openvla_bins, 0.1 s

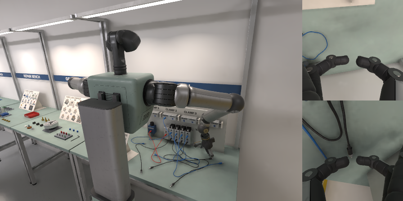R 420 393 1183, 30 88 36, -12 -34 93, 11, tips 0 -15 129, 23 95 135, 0 14 131, -23 103 129. L -310 156 1502, 10 93 35, -66 -20 72, 11, tips 0 15 129, 23 -103 129, 0 -14 130, -23 -103 129. Base. Camera 793, -5 -95 -31

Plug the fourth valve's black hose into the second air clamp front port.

128 133 129 128 126 127 22 128 128 128 128 128 128 128 128 128 128 128 128 128 128 128 128 128 128 24 128 128 128 128 128 128 128 128 128 128 128 128 128 128 128
